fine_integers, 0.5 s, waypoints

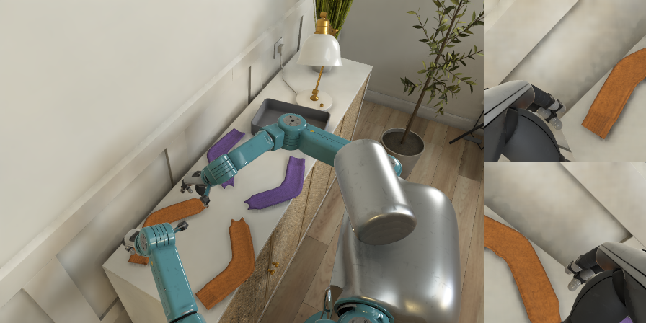R 636 -108 97, 1 -1 -100, 95 -30 1, 72, tips 15 7 125, 21 104 125, 4 84 126. L 686 141 111, 1 -1 -100, -97 24 -1, 71, tips 16 -8 125, 21 -104 125, 4 -84 126. Base. Camera 237 571 1063, 23 -66 -72, -94 -33 0
63647,-10840,9682,25214,18518,62,7198,1540,722,12479,2086,10420,12474,429,8420,12555,68564,14112,11147,-19402,24697,-133,7098,1555,-809,12469,2088,-10422,12474,435,-8392,12553,0,0,0

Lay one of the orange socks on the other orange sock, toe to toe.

65822,-11477,7009,25765,17760,152,5425,1552,1444,12468,2085,9969,12591,433,7841,12559,73026,10320,7013,-18866,25019,-228,6343,1559,-1292,12470,2080,-10421,12486,435,-7892,12553,1,-11,0
